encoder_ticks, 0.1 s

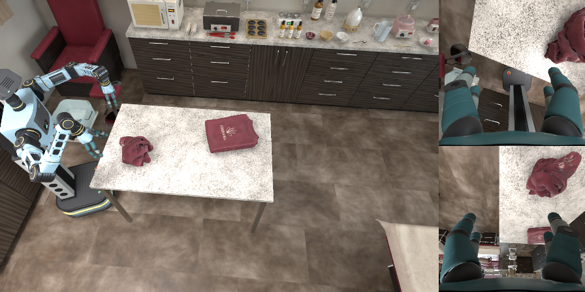R joints 109 68 -65 95 -94 115 129, 469 -399 400, 36 -10 -93, 26 97 0, 112, tips 19 -66 131, 19 66 131, -19 66 131, -19 -66 131. L joints 95 18 -72 72 -92 110 -36, 529 80 263, 0 0 -100, 0 -100 0, 112, tips 19 66 131, 19 -66 131, -19 -66 131, -19 66 131. Torso joints 659. Base. Camera 813 -1322 1540, 18 53 -83, 95 -31 1
3290,2820,1309,3133,977,3362,3518,112,19,-66,131,19,66,131,-19,66,131,-19,-66,131,3128,2255,1233,2868,1004,3304,1641,112,19,66,131,19,-66,131,-19,-66,131,-19,66,131,659,0,0,2048

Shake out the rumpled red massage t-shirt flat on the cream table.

3290,2820,1308,3132,976,3361,3517,112,19,-66,131,19,66,131,-19,66,131,-19,-66,131,3129,2254,1233,2865,1004,3304,1641,112,19,66,131,19,-66,131,-19,-66,131,-19,66,131,659,1,0,2041
